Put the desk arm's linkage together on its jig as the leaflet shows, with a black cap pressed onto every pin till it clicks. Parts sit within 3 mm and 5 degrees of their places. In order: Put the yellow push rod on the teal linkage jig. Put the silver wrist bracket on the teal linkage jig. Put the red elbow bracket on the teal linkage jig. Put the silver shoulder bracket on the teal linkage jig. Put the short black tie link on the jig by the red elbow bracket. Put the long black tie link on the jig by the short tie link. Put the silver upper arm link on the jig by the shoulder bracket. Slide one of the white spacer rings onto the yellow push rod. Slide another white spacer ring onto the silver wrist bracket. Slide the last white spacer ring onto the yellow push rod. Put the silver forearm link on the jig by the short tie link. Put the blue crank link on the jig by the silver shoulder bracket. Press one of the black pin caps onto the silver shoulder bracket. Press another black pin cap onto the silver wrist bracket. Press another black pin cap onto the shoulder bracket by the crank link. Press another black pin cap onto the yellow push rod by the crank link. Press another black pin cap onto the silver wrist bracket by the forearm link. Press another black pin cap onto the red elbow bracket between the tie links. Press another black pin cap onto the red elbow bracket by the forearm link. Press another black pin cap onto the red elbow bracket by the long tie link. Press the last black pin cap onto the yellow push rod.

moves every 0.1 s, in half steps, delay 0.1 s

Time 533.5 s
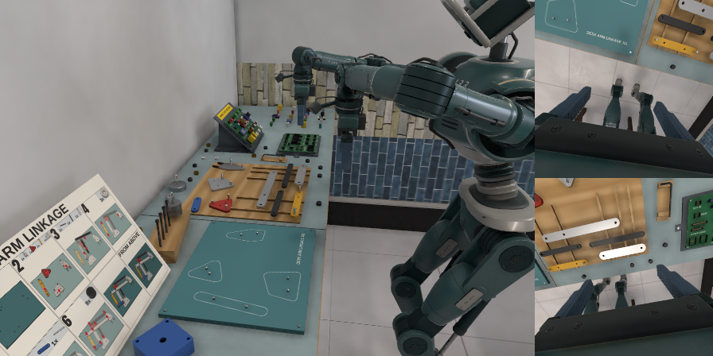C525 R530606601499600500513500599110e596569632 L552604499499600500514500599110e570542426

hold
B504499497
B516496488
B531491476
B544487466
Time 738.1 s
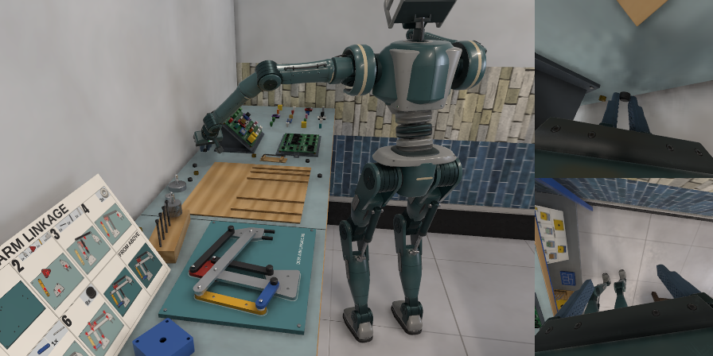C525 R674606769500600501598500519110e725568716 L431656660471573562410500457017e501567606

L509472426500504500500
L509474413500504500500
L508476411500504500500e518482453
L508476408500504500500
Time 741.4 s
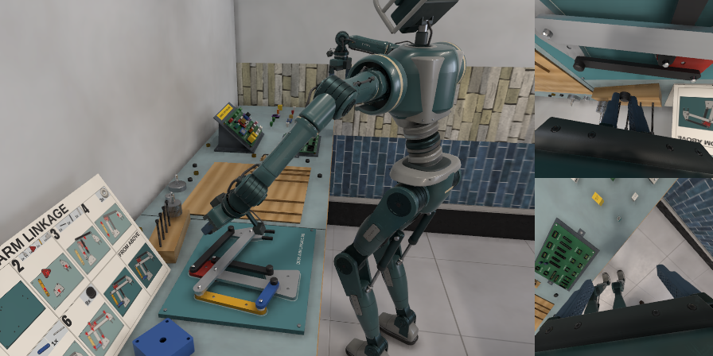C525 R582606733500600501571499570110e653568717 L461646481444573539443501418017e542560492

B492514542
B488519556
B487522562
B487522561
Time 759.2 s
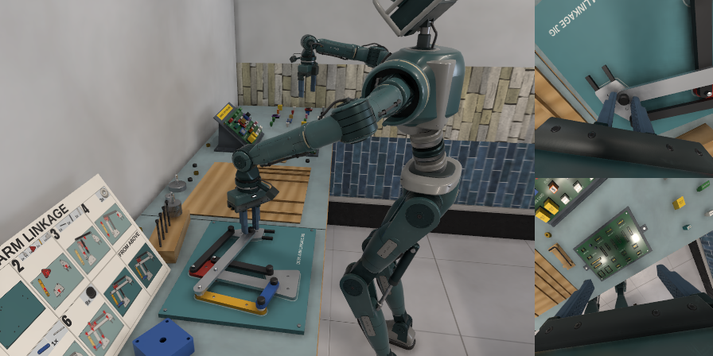C525 R542606699500600501549500587110e615568704 L488655494501600500420501440026e549566464

L504476508
L507456521500500500506
L516458545
L525474572
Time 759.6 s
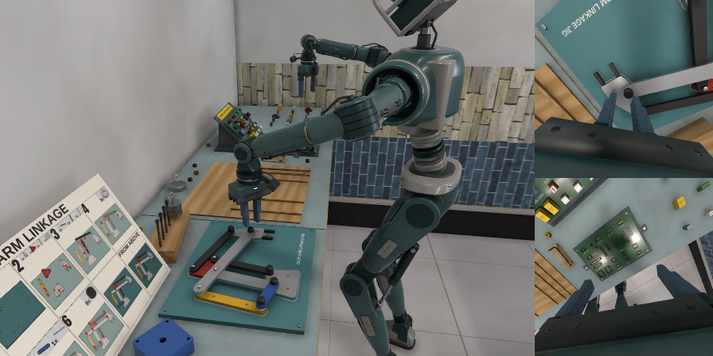C525 R542606699500600501549500587110e615568704 L490648499501600500420501440026e550564464

L529488590
L533494598
L535498603500502500500
L536500607
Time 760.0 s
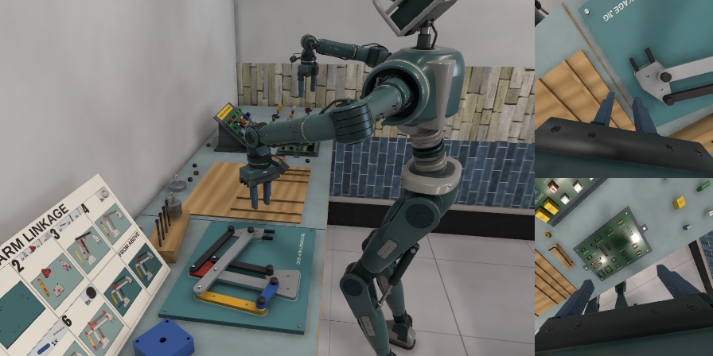C525 R542606699500600501549500587110e615568704 L498646520500600500420501440032e546569466

L536500607e458538528
L536502607
L534500607
L536502607
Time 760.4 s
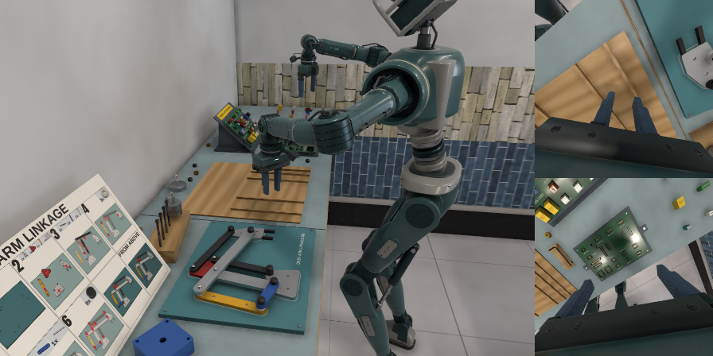C525 R542606699500600501549500587110e615568704 L506646543500600500420500441032e536578475

L536502607
L536502607
L536500607
L536500607
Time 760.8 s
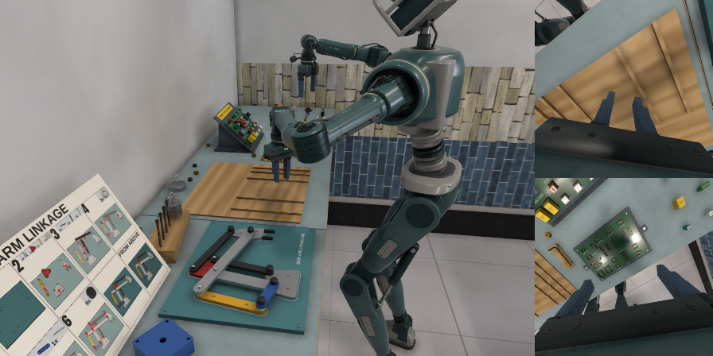C525 R542606699500600501549500587110e615568704 L514646566501600500420501441032e525589491

L536500607502502501500e461534593
L536502607
L534500607
L536500607501500498500
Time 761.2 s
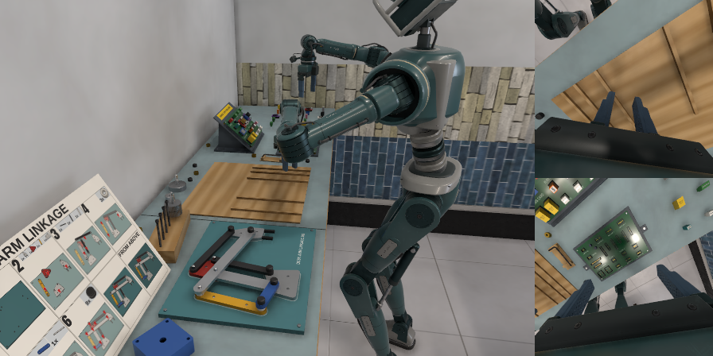C525 R542606699500600501549500587110e615568704 L522646589500600501419501441032e518597513

L536500607
L536502607
L536500607
L536500607502502501500
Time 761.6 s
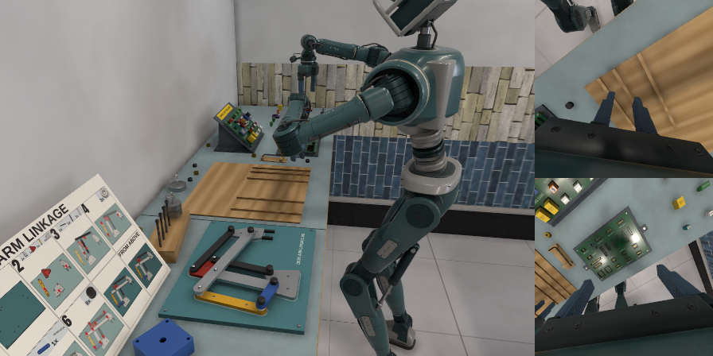C525 R542606699500600501549500587110e615568704 L530646612501600501419501441032e517600537

L536504604
L533508601
L531518594
L528532582
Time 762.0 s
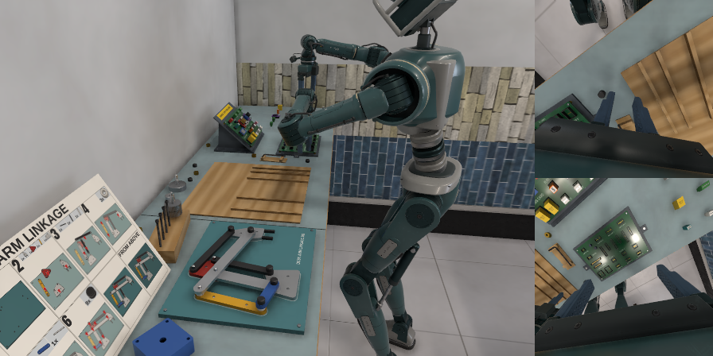C525 R542606699500600501549500587110e615568704 L538648633500600501419501442032e523601559

L520548559
L513556535
L505540514
L500516503
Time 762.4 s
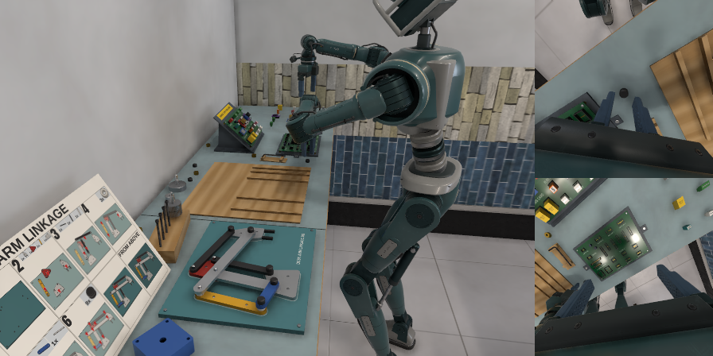C525 R542606699500600501549500587110e615568704 L541658642500600501419501442032e528603567

hold
hold
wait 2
L498510499
L498520499
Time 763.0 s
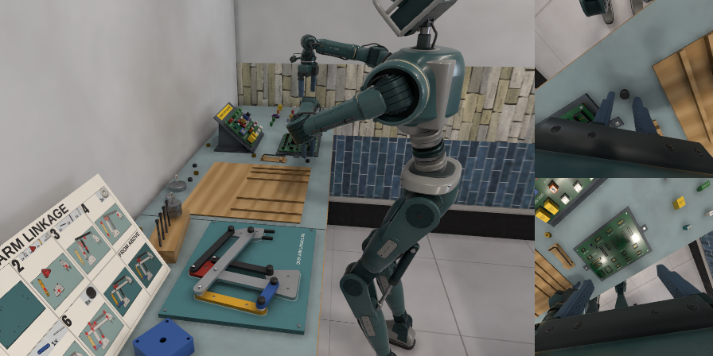C525 R542606699500600501549500587110e615568704 L541658642500600502419501442032e528604566

L500524497
L501522498500500500477
L500514500
L500506500
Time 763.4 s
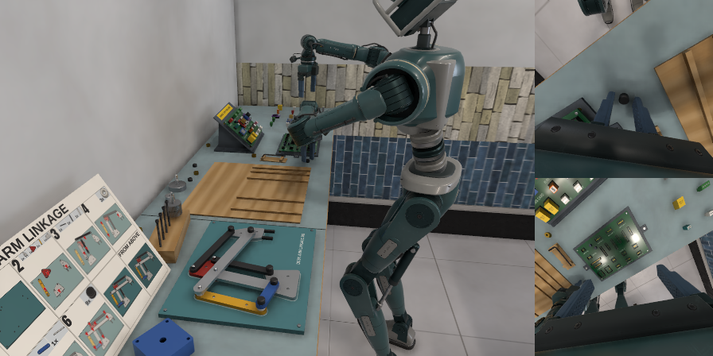C525 R542606699500600501549500587110e615568704 L541663642500600502419501442026e529605566

L500502500
hold
hold
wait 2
L498478499
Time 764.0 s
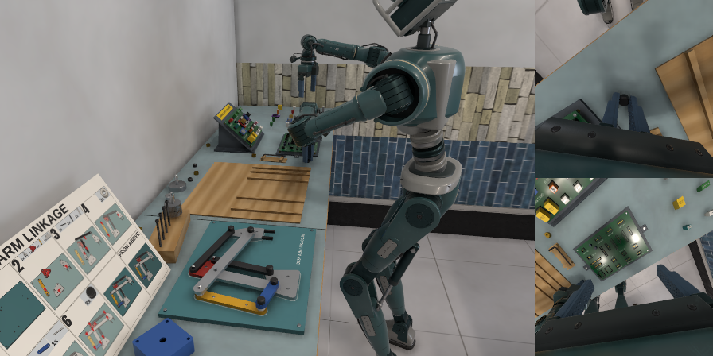C525 R542606699500600501549500587110e615568704 L541663642500600502419501442017e529605566

L498454493
L490442477
L481448455500498500500
L471462432500496500500
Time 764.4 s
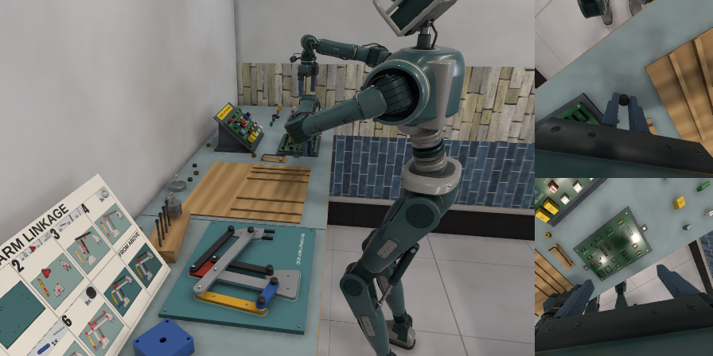C525 R542606699500600500549500587110e615568704 L539653637500600502419501442017e525602561

L466476416
L462488405498496499500
L460496401498496499500
L460500398498496499500
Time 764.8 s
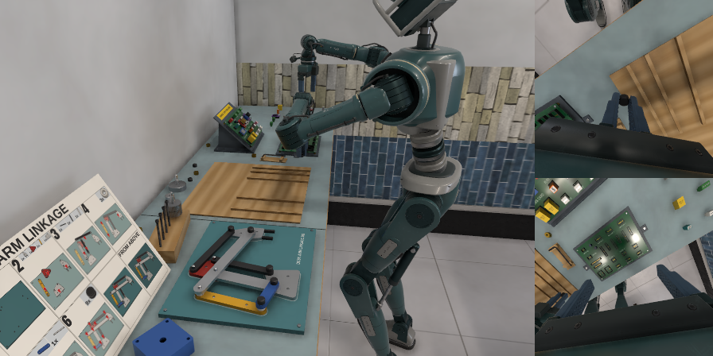C525 R542606699500600500549500587110e615568704 L530649617500600502421501439017e518601542

L458500397498494499500
L457500396
L458500397499496502500
L458500397499494502500
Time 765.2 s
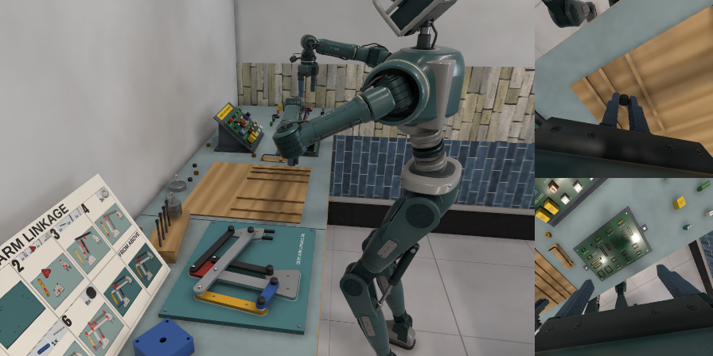C525 R542606699500600500549500587110e615568704 L521649595500600502423501436017e517598519

L459500395498494499500
L458500397498496499500
L458500397500496500500
L458500397500496500500
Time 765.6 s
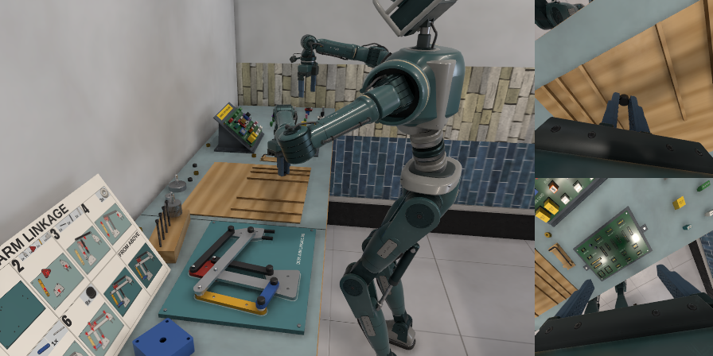C525 R542606699500600500549500587110e615568704 L512649573500600501425501434017e522592497

L458500397498494499500
L458500397498494499500
L458498397
L458498397499496502500
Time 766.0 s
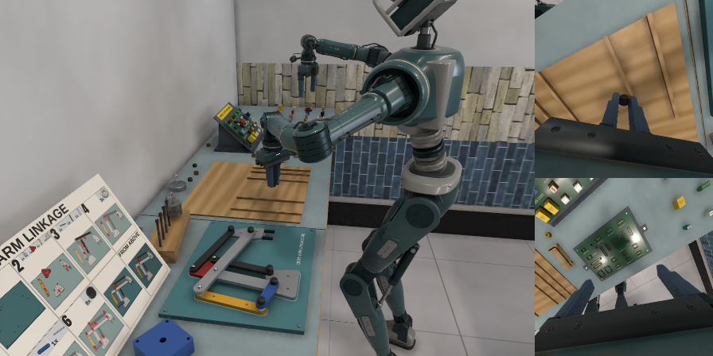C525 R542606699500600500549500587110e615568704 L503649551501600501428501431017e531584481

L458500397499494502500
L457500396500494500500
L458500397500496500500
L458498397500496500500
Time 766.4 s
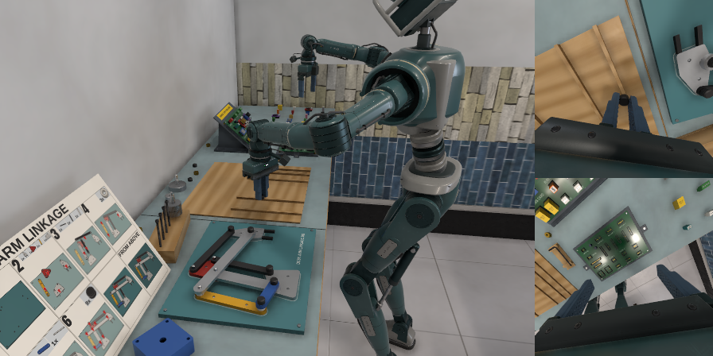C525 R542606699500600500549500587110e615568704 L493649528500600501430501428017e539576471

L458500397500494500500
L458498397500494500500
L458498397499496502500
L458500397499496502500
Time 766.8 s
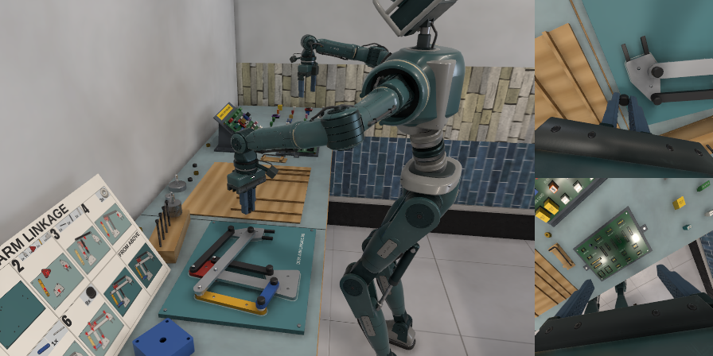C525 R542606699500600500549500587110e615568704 L484649506500600501433501426017e544571467

L458500397500494500500
L458500397
L460500398497496500500
L462502402497496500500
